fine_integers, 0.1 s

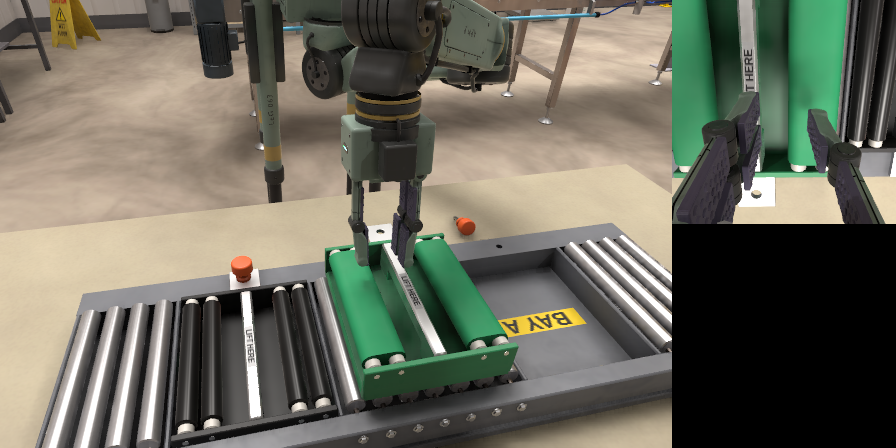R 814 -72 977, 12 -1 -99, 0 -100 1, 35. Base. Camera 1212 -212 1307, -79 17 -58, 21 98 1
81410,-7178,97716,31286,-66,1938,3466,0,0,0

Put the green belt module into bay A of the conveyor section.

83737,-4692,96816,31436,68,276,3467,-4,10,0
